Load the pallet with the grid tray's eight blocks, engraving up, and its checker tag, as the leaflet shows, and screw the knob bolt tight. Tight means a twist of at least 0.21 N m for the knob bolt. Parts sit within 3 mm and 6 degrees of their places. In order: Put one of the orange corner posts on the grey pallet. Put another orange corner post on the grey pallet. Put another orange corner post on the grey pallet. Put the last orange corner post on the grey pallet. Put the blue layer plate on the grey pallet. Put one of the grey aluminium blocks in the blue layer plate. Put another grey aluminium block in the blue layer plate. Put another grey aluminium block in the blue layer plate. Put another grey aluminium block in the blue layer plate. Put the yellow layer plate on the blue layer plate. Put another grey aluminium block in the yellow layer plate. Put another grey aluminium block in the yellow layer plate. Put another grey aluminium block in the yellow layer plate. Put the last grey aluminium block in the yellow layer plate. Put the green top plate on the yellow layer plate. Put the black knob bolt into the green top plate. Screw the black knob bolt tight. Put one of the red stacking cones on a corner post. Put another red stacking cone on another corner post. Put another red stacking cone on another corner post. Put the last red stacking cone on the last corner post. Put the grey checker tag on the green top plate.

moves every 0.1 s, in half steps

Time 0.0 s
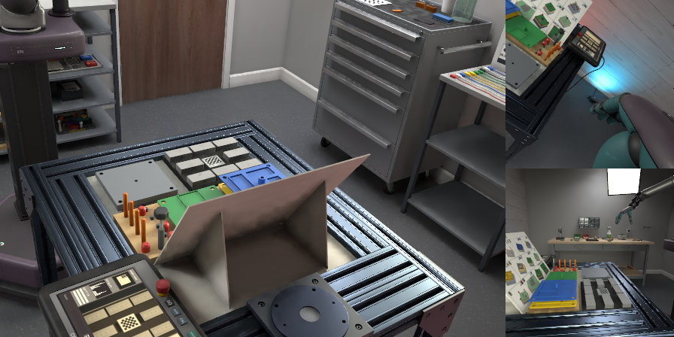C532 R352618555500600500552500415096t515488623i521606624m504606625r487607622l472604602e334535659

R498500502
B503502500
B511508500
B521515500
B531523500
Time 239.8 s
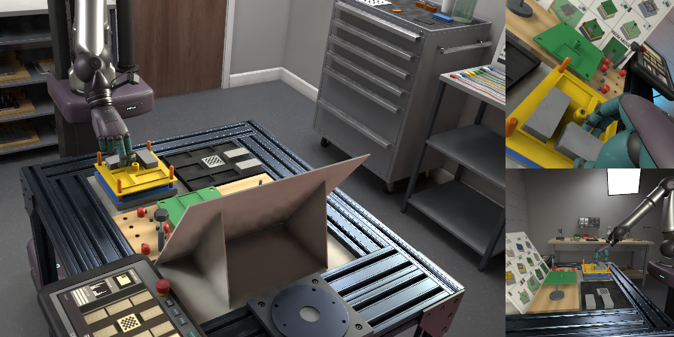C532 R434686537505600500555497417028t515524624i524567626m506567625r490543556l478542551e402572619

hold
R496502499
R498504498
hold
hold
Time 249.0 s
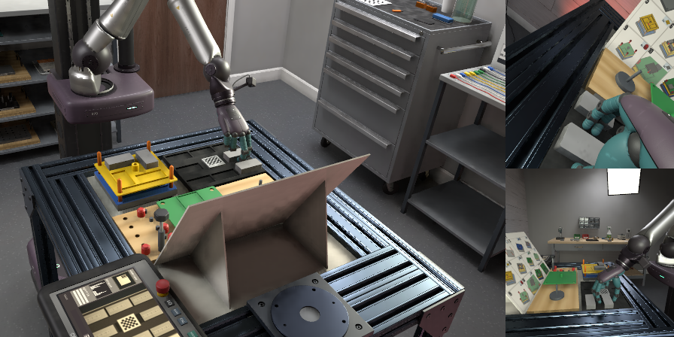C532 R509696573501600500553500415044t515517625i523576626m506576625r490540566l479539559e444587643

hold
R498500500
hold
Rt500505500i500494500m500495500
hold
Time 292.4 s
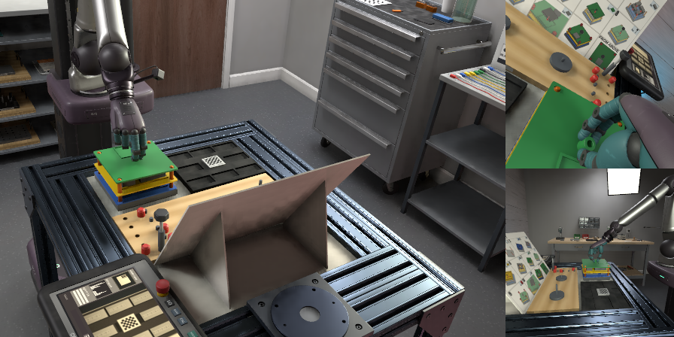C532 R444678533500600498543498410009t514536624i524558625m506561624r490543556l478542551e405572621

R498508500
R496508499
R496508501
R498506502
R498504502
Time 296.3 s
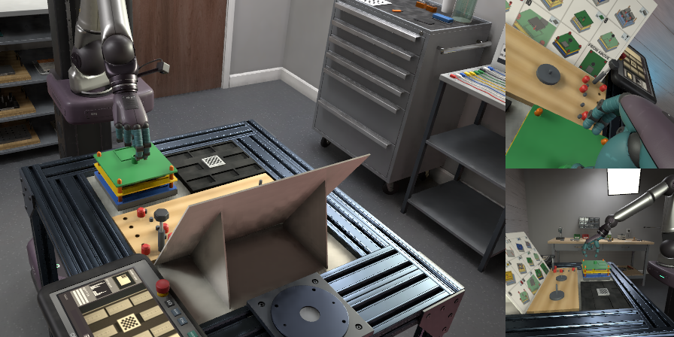C532 R448670524500600499539499408046t515517624i524577625m506577625r490540566l479540559e410573620

R533478412500516500500
R533482410500516500500
R533486408500516500500
R531488407500516500500
R533490408500516500500
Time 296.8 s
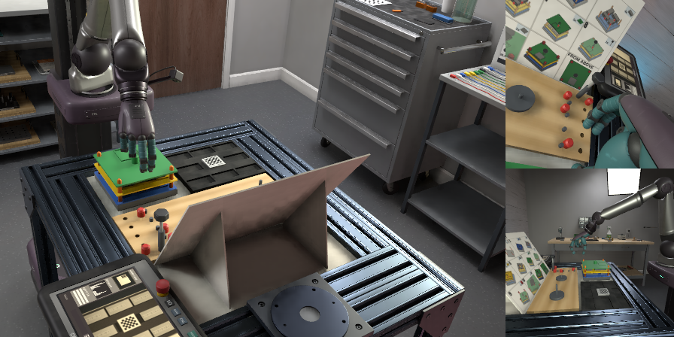C532 R455667506500600500528500404046t515517624i524577625m506577625r490540566l479540559e423579609

R535492410500516500500
R534496414500516500500
R534498416498518500500
R530498417498518500500
R530498417498516500500
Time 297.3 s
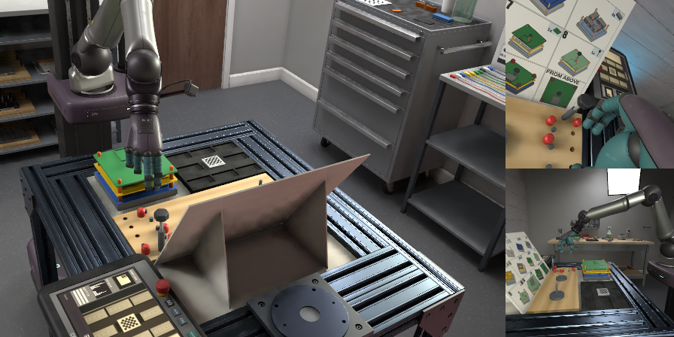C532 R462666488500600500516500401046t515517624i524577625m506577625r490540566l479540559e434590597

R529498421500516498500
R527498427500514498500
R523500437498512498500
R518504444498510500500
R514508458
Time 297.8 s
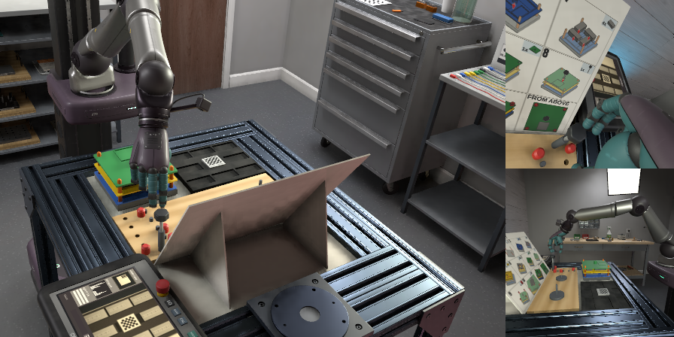C532 R468666473500600500507500400046t515517624i524577625m506577625r490540566l479540559e439602585

R511508467
R507506479
R504502486
hold
R498500498
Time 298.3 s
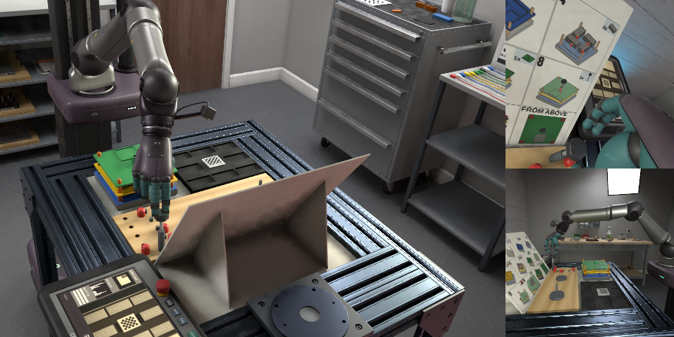C532 R470667468500600500506500400046t515517624i524577625m506577625r490540566l479540559e440607581

hold
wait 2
R498500502
R498502502
R498506502
R498512502
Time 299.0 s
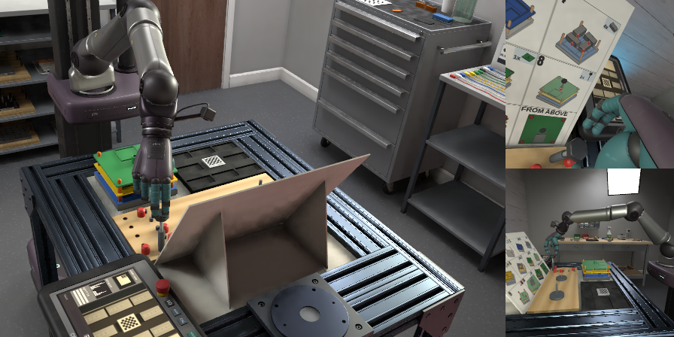C532 R470668468500600500506500400046t515517624i524577625m506577625r490540566l479540559e440607581

R498516502
R498518502
R498518500
R500518500
R498514500
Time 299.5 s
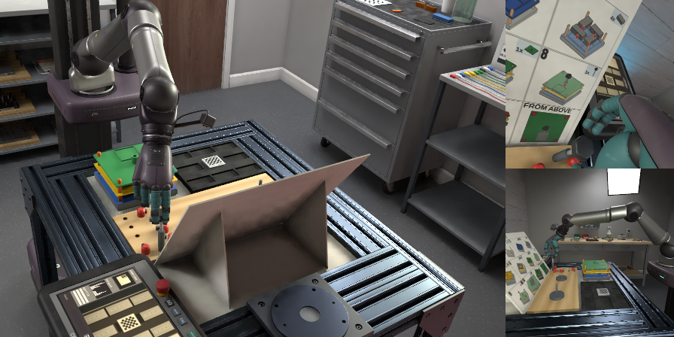C532 R470672468500600500506500400046t515517624i524577625m506577625r490540566l479540559e441608580

R498510500
hold
hold
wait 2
R498498502t500505500i500496500m501496500
R497498504
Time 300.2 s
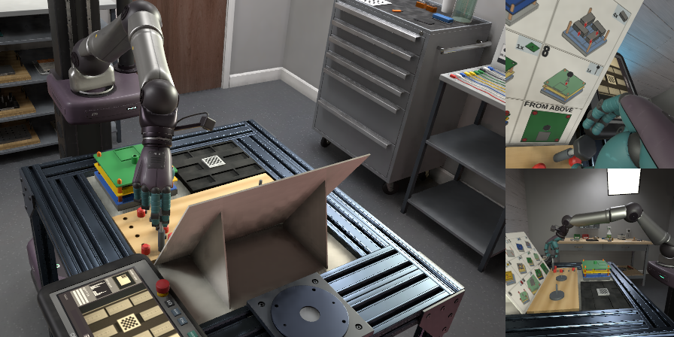C532 R470673468500600500506500400046t515517624i524577625m506577625r490540566l479540559e441609580

Rm500496500
Rt500504500i500496500m500496500
Rt500504500m500496501
Rt500504500i500497501m500496501
Rt500504500i500497500m500495500
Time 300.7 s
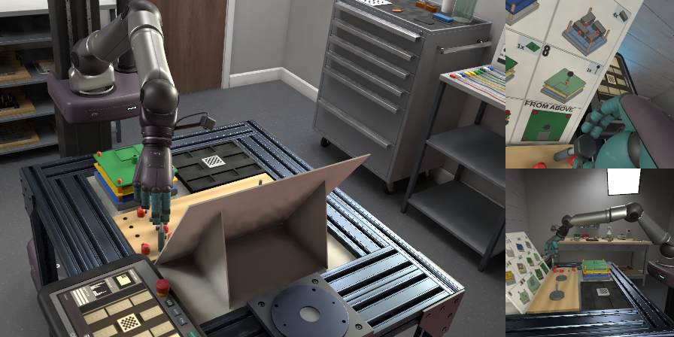C532 R470673468500600500506500400031t515524624i524570625m506570626r490540566l479540559e441609580

Rt500504500i500496500m500494500
Rt500504500i500495500m500494500
Rt500502500i500496500m500497500
Rt500499500i500496500m500500499
Ri500495500
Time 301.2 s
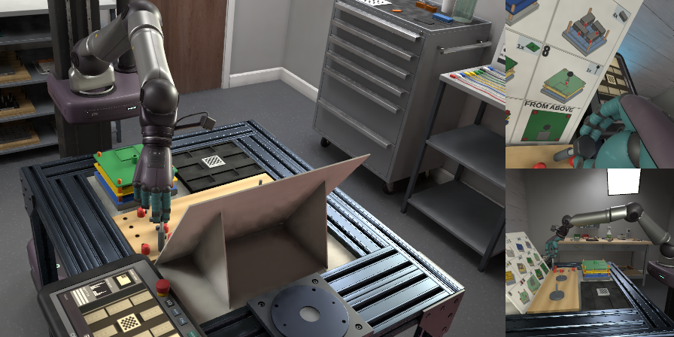C532 R470673468500600500506500400025t515526625i524565625m506566626r490540566l479540559e441609580

Rt500503499i500499500m500498499
Rt501512497i500498499m500494498r500500499l500500499
Rt501515496i499497498m500493498r500500497l500500497
R498498502t501515496i499495498m500493498
R498496502t501515496i499493498m499492497r500500497
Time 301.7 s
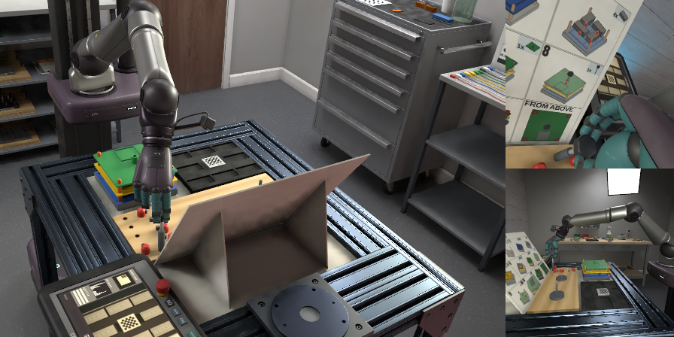C532 R470673468500600500506500400022t516528624i524565625m507565625r490540564l479540558e441609580

R497492504m499491497r500500497l501500498
R499486504l501501498
R499484504r500500497l501501498
R500482502t500516496r500501497l500500498
R500478502i499493498m500491497l500500498
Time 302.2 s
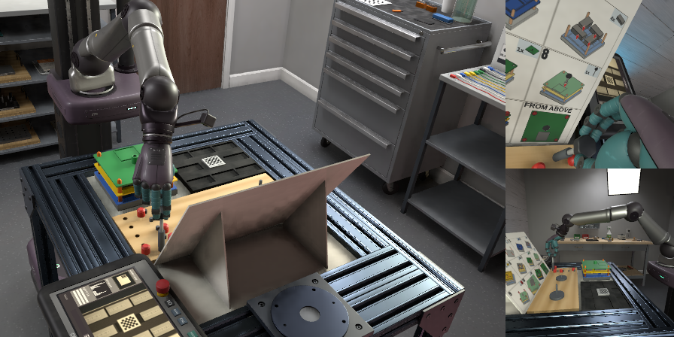C532 R470671468500600500506500400021t516528624i524564625m506565625r490540560l479540554e441608581

R500474502r500501497l500500498
R498472502t501517495l500501498
R496470501t501518495i498492498m500490496r500501498
R496468501t501519494i498491498m500489496l500501499
R496468501r499501499
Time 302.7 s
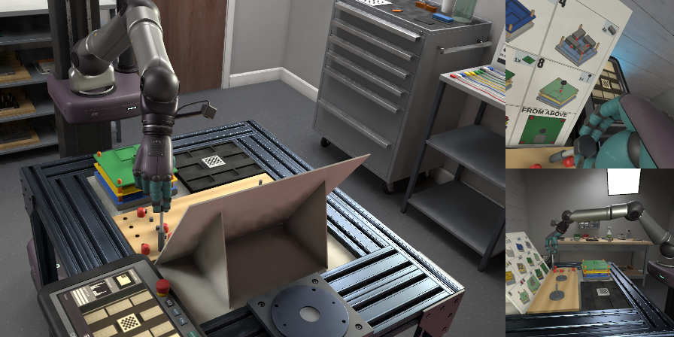C532 R470666469500600500506500400021t516529624i523564625m506565625r490541556l479541552e440607581

R496468501i499491497r499502499l500501499
R496468501
R498468502
R498468500
R498468500
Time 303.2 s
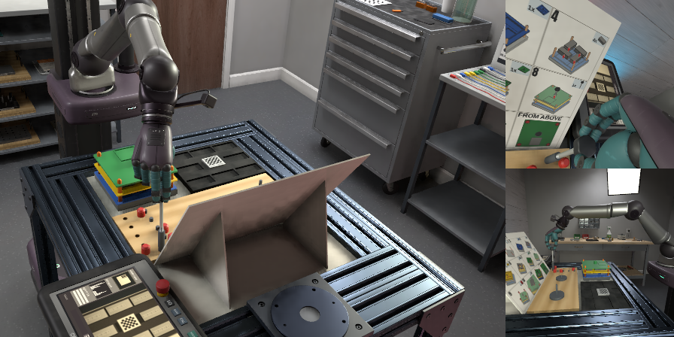C532 R470660468500600500506500400021t516528624i524563625m506565625r490543556l478542551e438606581

R498468500
R498472502
R498474502
R498480502
R498486500
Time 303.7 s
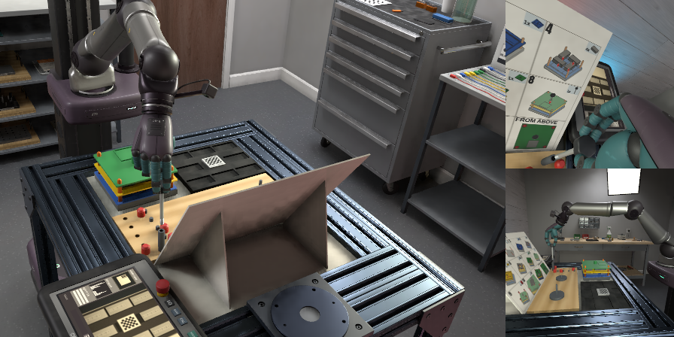C532 R470655468500600500506500400021t516528624i524563625m506565625r490543556l478542551e437605580

hold
R496496501
hold
hold
R498498502
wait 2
R497498504
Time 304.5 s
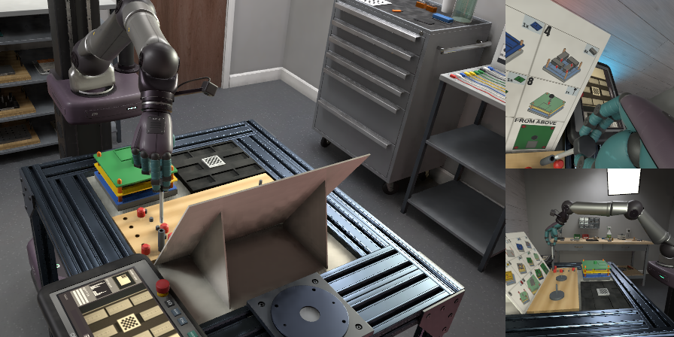C532 R470654468500600500506500400021t516528624i524563625m506565625r490543556l478542551e437605580

R495496507
R494494517
R490490525500496500500e505478525
R487488536500492500500
R481486548500486500500
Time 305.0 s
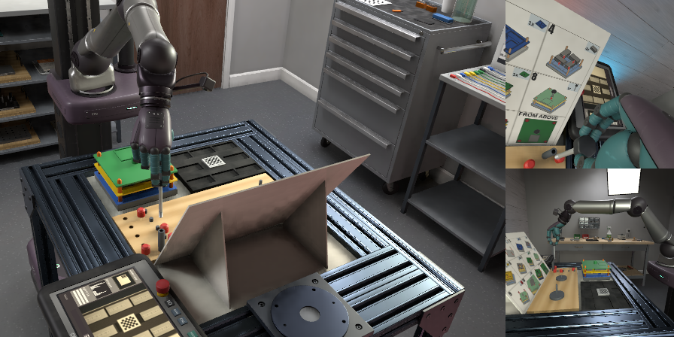C532 R469653472500600500507500400021t516528624i524563625m506565625r490543556l478542551e438602584

R475488559500478500500
R474490571500472500500
R469492578500466500500
R466494584500462500500
R464494584502460500500
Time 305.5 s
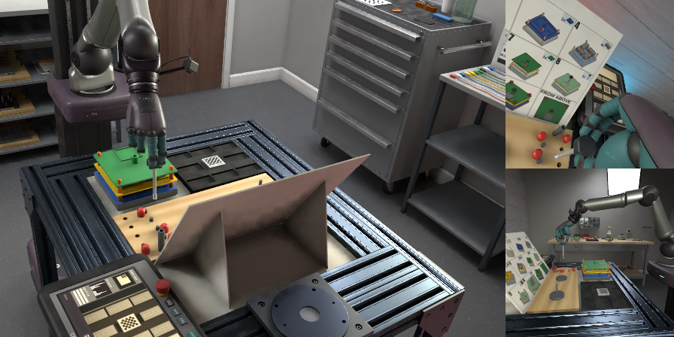C532 R463651487500600499529499404021t516528624i524563625m506565625r490543556l478542551e430588596

R464494584502458500500
R464494582502458500500
R462496581500458500500m500488495
R462496581500458500500
R462496583500458500500
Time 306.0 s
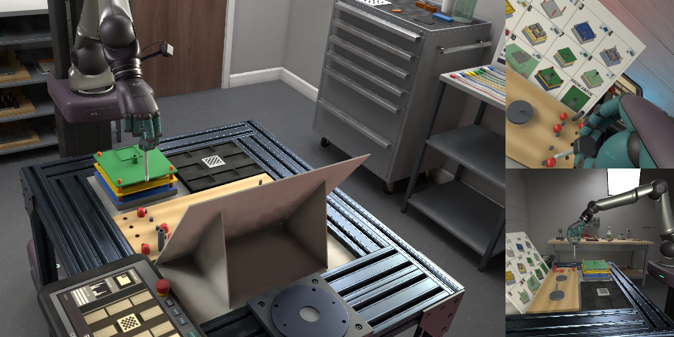C532 R456651503500600500555500417021t516528624i524563625m507565625r490543556l478542551e415578606

R464494586502458500500
R466494586502460500500
R468496582502462500500
R471498579500464498500
R472500571500468498500
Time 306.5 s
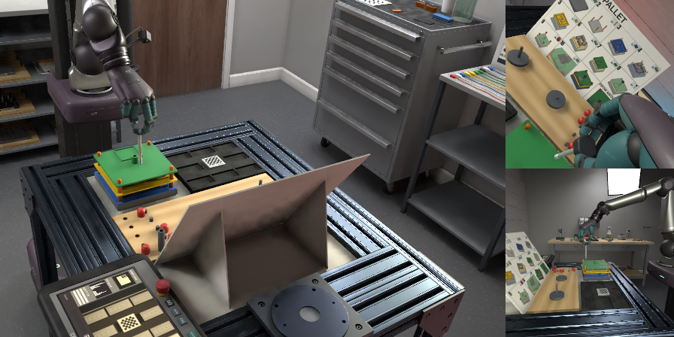C532 R449650519500600500576500434021t516528624i524563625m507565625r490543556l478542551e404573615

R473500563500474500500
R478502553502482500500
R479504546
R484506538
R485504532500498500500
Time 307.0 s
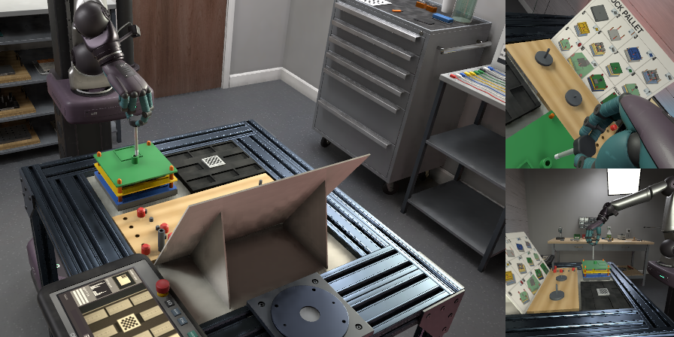C532 R445651529500600500582500442021t516528624i524563625m507565625r490543556l478542551e399571622

R488506525
R489504519
R492504513
R495502507
hold
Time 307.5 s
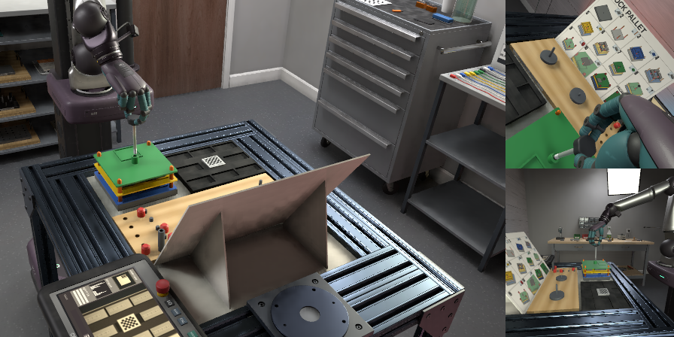C532 R444652532500600500582500443021t516528624i524563625m507565625r490543556l478542551e398570625

hold
R498500502
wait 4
R500500502
R500502500498500500500
hold
R500502500498500502500
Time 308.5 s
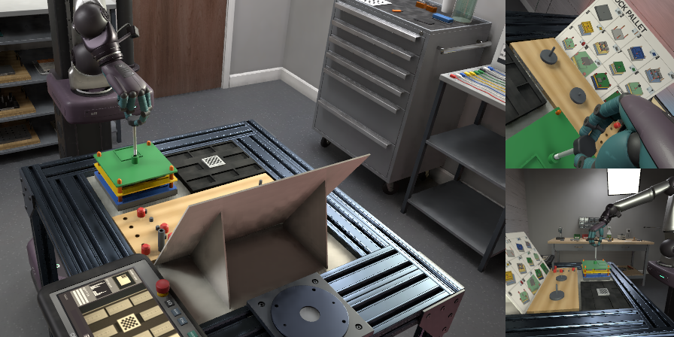C532 R444653532500600500582500442021t516528624i524563625m507565625r490543556l478542551e398571625

hold
hold
R498500502498500500500
hold
hold
